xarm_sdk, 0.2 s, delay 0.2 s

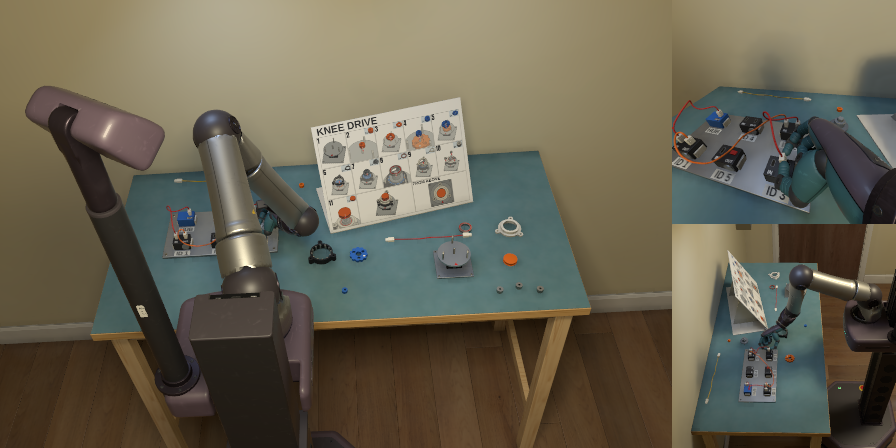R 519 63 53, 3 65 -76, 100 -2 2, 2, tips 16 34 106, 18 57 107, 7 45 62, -10 43 56, -22 42 51. Base. Camera -791 -227 1429, 69 4 -72, -1 -100 -7
arm.set_servo_cartesian([519.2, 63.5, 52.6, 178.5, -40.5, 89.8])
arm.set_gripper_position(16)
arm.move_thumb(15.6, 34.2, 106.2)
arm.move_index(18.5, 57.3, 107.4)
arm.move_middle(6.6, 44.9, 62.1)
arm.move_ring(-9.9, 43.0, 55.8)
arm.move_little(-21.8, 41.8, 50.7)
base.move(0.0, 0.0, 0.0)

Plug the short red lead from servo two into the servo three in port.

arm.set_servo_cartesian([519.8, 72.6, 51.7, 178.8, -43.0, 85.9])
arm.set_gripper_position(0)
arm.move_thumb(15.6, 39.1, 103.4)
arm.move_index(19.5, 50.7, 103.4)
arm.move_middle(6.6, 44.9, 62.0)
arm.move_ring(-10.1, 43.2, 55.7)
arm.move_little(-21.1, 41.0, 51.4)
base.move(-0.1, -0.1, 0.0)
